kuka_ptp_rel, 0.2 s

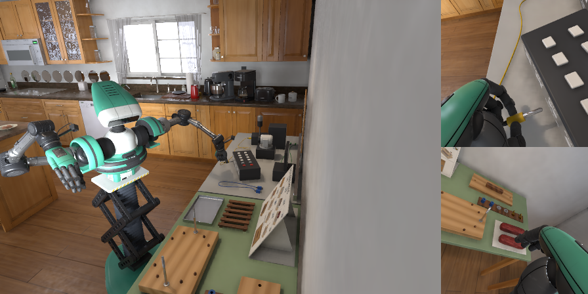R joints 33 102 11 103 102 -87 15, 408 -435 420, 0 0 -100, 100 0 0, 96, tips 15 -12 123, 21 106 124, 4 106 125, -13 107 122, -28 104 102. L joints 65 98 -75 107 67 -87 159, 352 577 65, 36 3 -93, 73 -64 25, 1, tips 18 -34 106, 20 -56 108, 7 -45 63, -10 -43 56, -22 -42 51. Torso joints 253. Base. Camera 1371 -801 899, -57 73 -38, 80 60 -3

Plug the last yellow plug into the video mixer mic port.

R: PTP_REL {A1 0.20, A2 -0.16, A3 -0.10, A4 -0.01, A5 -0.10, A6 -0.12, A7 -0.04}
L: PTP_REL {A1 -1.61, A2 -1.44, A3 -1.35, A4 -1.47, A5 -1.06, A6 2.57, A7 1.13}
L: GRIP(0.3)
